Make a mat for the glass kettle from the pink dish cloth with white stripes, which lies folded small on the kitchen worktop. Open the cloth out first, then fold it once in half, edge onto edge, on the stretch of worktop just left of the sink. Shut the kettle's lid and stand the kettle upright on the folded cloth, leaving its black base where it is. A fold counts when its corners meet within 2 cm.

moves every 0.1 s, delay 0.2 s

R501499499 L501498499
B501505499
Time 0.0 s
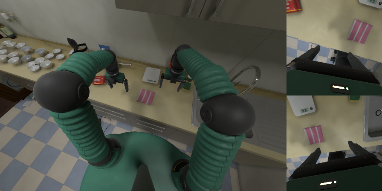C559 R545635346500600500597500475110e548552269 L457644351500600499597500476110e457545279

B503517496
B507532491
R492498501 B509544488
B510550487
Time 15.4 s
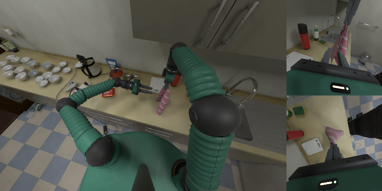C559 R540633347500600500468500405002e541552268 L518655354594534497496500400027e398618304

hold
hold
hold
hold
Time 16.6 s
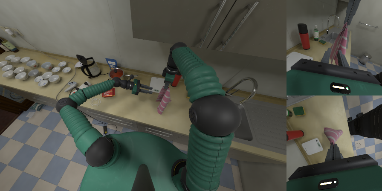C559 R540633347500600500468500405002e541552268 L518655354594534497496500400027e398618304

hold
hold
hold
hold
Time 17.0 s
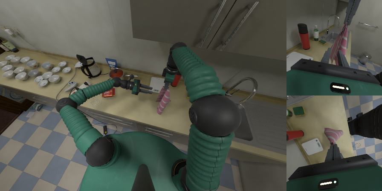C559 R540633347500600500468500405002e541552268 L518655354594534497496500400027e398618304

hold
hold
hold
hold
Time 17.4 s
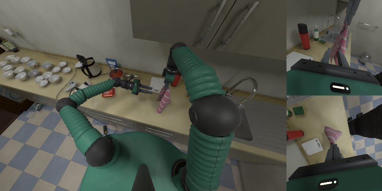C559 R540633347500600500468500405002e541552268 L518655354594534497496500400027e398618304

hold
hold
hold
hold
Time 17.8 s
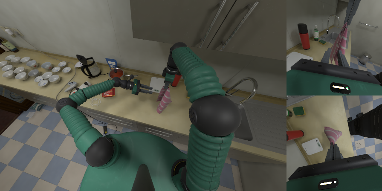C559 R540633347500600500468500405002e541552268 L518655354594534497496500400027e398618304

hold
hold
hold
hold
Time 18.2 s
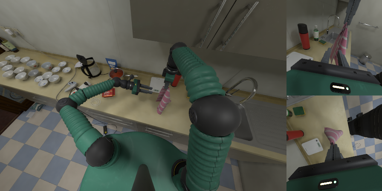C559 R540633347500600500468500405002e541552268 L518655354594534497496500400027e398618304

hold
hold
hold
hold
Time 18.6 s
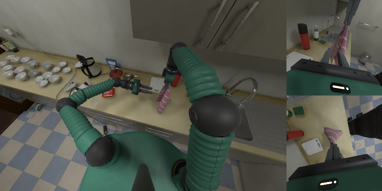C559 R540633347500600500468500405002e541552268 L518655354594534497496500400027e398618304

hold
hold
hold
hold
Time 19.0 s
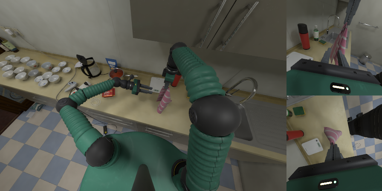C559 R540633347500600500468500405002e541552268 L518655354594534497496500400027e398618304

hold
hold
hold
hold
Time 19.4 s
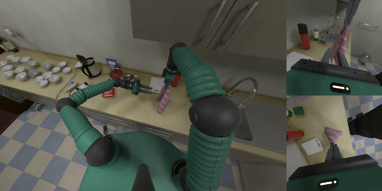C559 R540633347500600500468500405002e541552268 L518655354594534497496500400027e398618304

hold
hold
L512507501500498500500
L524515504500496500500
R501499498 L528518505501495500500
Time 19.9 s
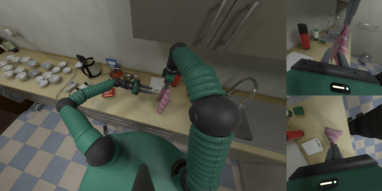C559 R540633347500600500468500405002e541552268 L519655355594534497497500400027e399619305

L526516504501495500500
L522511501
L517506497
L510501493
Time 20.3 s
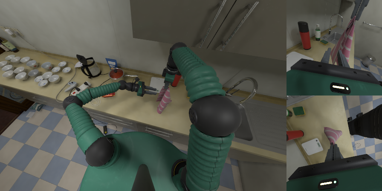C559 R540633346500600500468500405002e541552268 L529663356594534502503500400027e404622310

L505499489
L502498486
L502499487
L502499491
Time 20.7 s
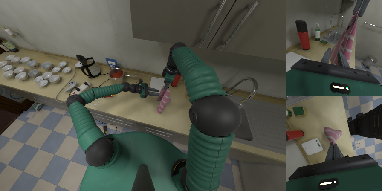C559 R539633346500600500468500405002e541552268 L533664354594534503503500400027e405621311

hold
hold
hold
hold
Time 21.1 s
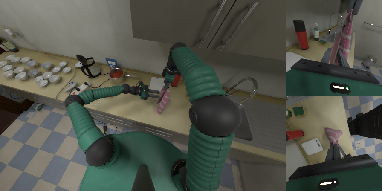C559 R539633346500600500468500405002e541552268 L533664351594534503503500400027e404621310

hold
hold
hold
hold
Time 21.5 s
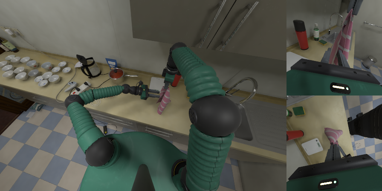C559 R539633346500600500468500405002e541552268 L533664351594534503503500400027e404621310

hold
hold
hold
hold
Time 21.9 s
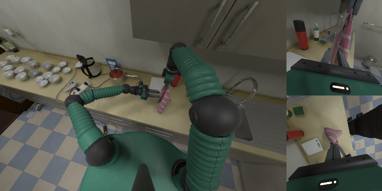C559 R539633346500600500468500405002e541552268 L533664351594534503503500400027e404621310

hold
hold
hold
hold
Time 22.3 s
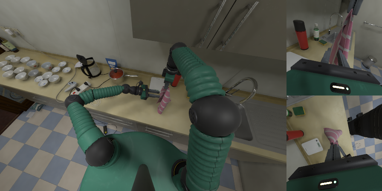C559 R539633346500600500468500405002e541552268 L533664351594534503503500400027e404621310

hold
hold
hold
hold
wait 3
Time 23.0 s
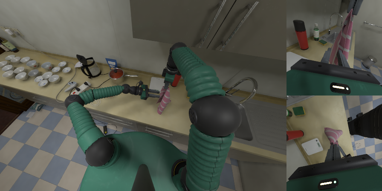C559 R539633346500600500468500405002e541552268 L533664351594534503503500400027e404621310

hold
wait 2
L507501500500493500500
L511504502500487500500
L510509501500488500500
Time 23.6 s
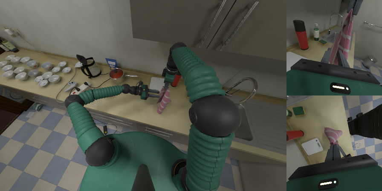C559 R539633346500600500468500405002e541552268 L534664351594534504505500400027e405620311

L507515501500491500500
L503523502500495500500
L500528502
L499530503
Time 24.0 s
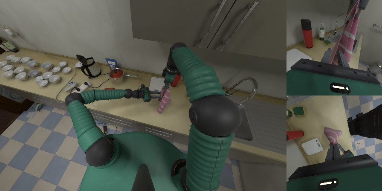C559 R539633346500600500468500405002e541552268 L537670353592534519520500402027e406621312

L499530502
L499530501
L498528501
L499517501
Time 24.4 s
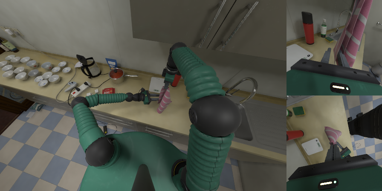C559 R539633346500600500468500405002e541552268 L537683354592534519520500402027e407634311

hold
hold
hold
hold
